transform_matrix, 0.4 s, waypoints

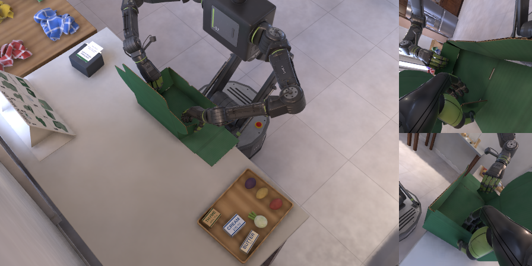R 427 -114 846, 0 3 -100, -2 100 3, 24, tips 15 28 123, 21 67 125, 4 68 124, -13 66 121, -28 68 109. L 457 169 845, 39 -13 -91, 31 95 0, 41, tips 15 -19 124, 22 -75 125, 4 -75 125, -13 -75 121, -28 -78 109. Base. Camera 1149 892 2506, -36 -35 -87, -72 70 1
right matrix: -1.000 -0.017 0.004 0.427 -0.017 1.000 0.025 -0.114 -0.004 0.025 -1.000 0.846; gripper: 0.024; thumb: 0.015 0.028 0.123; index: 0.021 0.067 0.125; middle: 0.004 0.068 0.124; ring: -0.013 0.066 0.121; little: -0.028 0.068 0.109
left matrix: -0.864 0.312 0.394 0.457 0.285 0.950 -0.128 0.169 -0.414 0.002 -0.910 0.845; gripper: 0.041; thumb: 0.015 -0.019 0.124; index: 0.022 -0.075 0.125; middle: 0.004 -0.075 0.125; ring: -0.013 -0.075 0.121; little: -0.028 -0.078 0.109
base: 0.000 0.000 0.000

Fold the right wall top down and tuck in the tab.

right matrix: -1.000 -0.016 -0.003 0.427 -0.016 1.000 0.022 -0.113 0.003 0.022 -1.000 0.836; gripper: 0.009; thumb: 0.018 0.055 0.113; index: 0.020 0.054 0.121; middle: 0.004 0.063 0.122; ring: -0.012 0.063 0.120; little: -0.028 0.069 0.109
left matrix: -0.865 0.312 0.393 0.450 0.285 0.950 -0.129 0.172 -0.413 0.000 -0.911 0.863; gripper: 0.043; thumb: 0.015 -0.017 0.124; index: 0.021 -0.076 0.125; middle: 0.004 -0.076 0.125; ring: -0.012 -0.076 0.121; little: -0.028 -0.079 0.109
